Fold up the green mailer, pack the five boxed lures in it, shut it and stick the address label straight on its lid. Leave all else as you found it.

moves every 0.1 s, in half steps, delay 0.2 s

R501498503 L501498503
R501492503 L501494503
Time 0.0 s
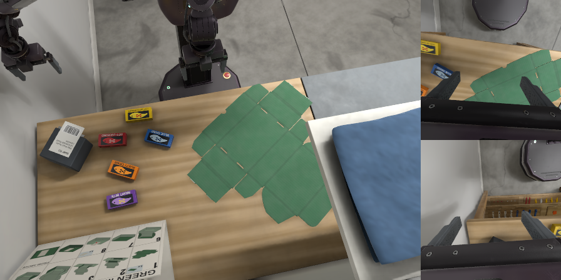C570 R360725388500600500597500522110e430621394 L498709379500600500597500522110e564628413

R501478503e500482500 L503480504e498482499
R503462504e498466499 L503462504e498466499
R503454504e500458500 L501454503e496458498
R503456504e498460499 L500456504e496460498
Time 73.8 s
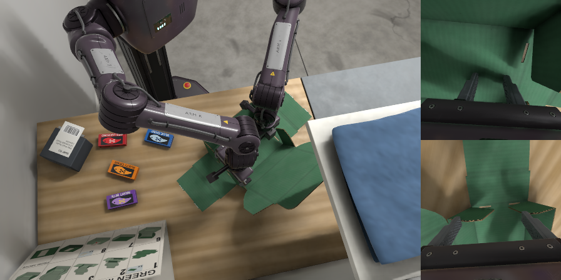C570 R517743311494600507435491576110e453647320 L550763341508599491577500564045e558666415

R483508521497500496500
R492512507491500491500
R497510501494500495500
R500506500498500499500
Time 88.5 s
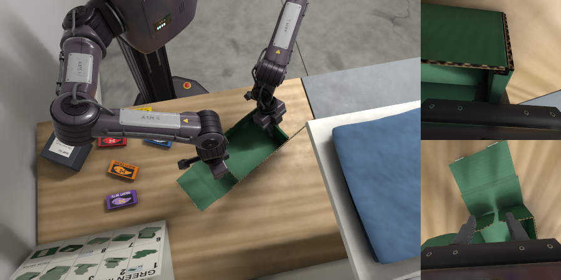C570 R504741307508600497469505595055e428647313 L562761346531588463577500564010e570668433

R446514455504568502500
R443518453503568504500
R442524450503566504500
R440530449504566506500e483514499
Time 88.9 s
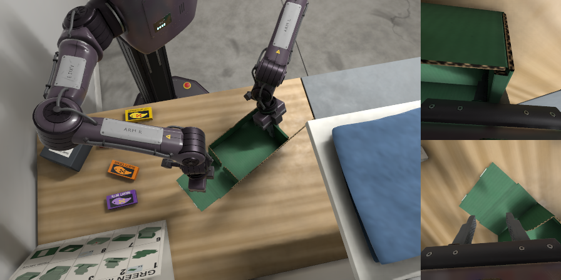C570 R492743297506600497521502598055e419652312 L562761346531588463577500564010e570668433

R440532449504564506500
R447532453504558506500
R464536469502540505500
R482538487501522503500
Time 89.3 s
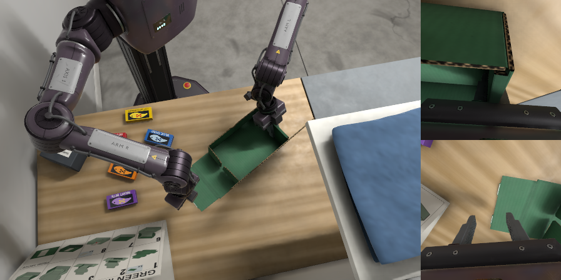C570 R479750286501600498566501575055e414656312 L562761346531588463577500564010e570668433

R495540497
R503538504
R503524504
hold
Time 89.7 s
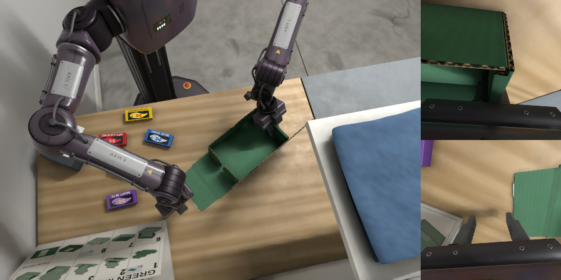C570 R475759282498600500576501565055e415660311 L562761346531588463576500564010e570668433

R502500501
hold
R501500503
R501508507500502500500
R500516509
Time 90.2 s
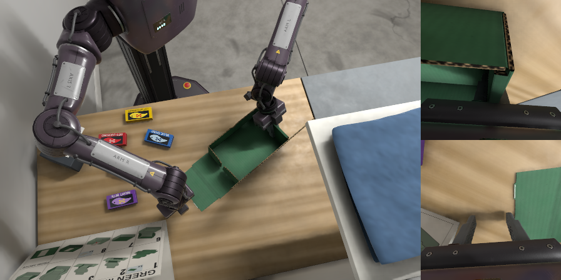C570 R476761282499600499576501565055e416660311 L562761346531588463576500564010e570668433

R503516508499502502500
R507510508
R509504509
R513504510
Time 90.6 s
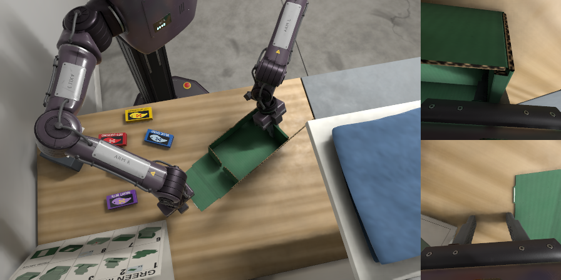C570 R476763284498600499577502564055e416661311 L562761346531588463576500564010e570668433

R515504511
R515504511
R511498510502500496500
R511490510505498494500
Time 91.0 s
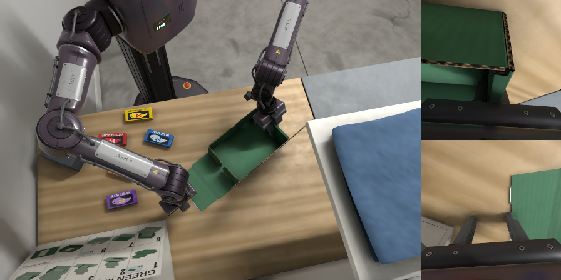C570 R477763285498600499577503563053e417662311 L562761346531588463576500564010e570668433

R513484510511498485500
R516484512517498477500
R519484516522498473500e465504503
R521482517525500470500e469504505
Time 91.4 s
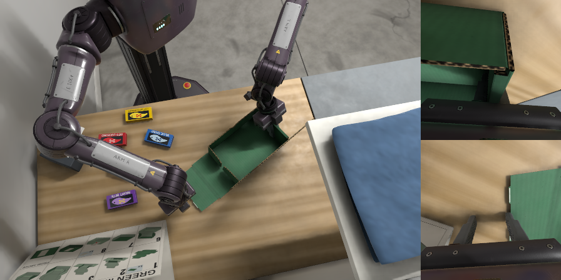C570 R477762285504600504577494563053e412662311 L562761346531588463577500564010e570668433

R525480521526498468500e470508503
R528480525525498470500e477512502
R534484527523498471500e484510501
R533488529521498475500e490514502
